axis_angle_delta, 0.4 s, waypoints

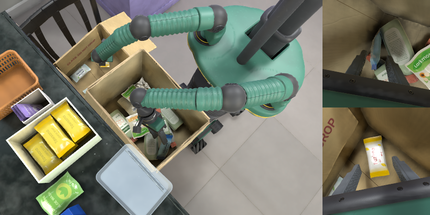R 435 -562 523, -23 -35 -91, -78 62 -4, 74. L 535 23 788, 1 54 -84, 16 -83 -53, 46. Base. Camera 709 92 1816, -25 -16 -96, -75 65 9

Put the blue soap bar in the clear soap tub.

right position: -1.4 -1.9 -5.0; rotation: -0.58 -0.52 0.63 0.8
left position: 0.0 3.1 -5.1; rotation: -0.15 -0.87 -0.48 0.9
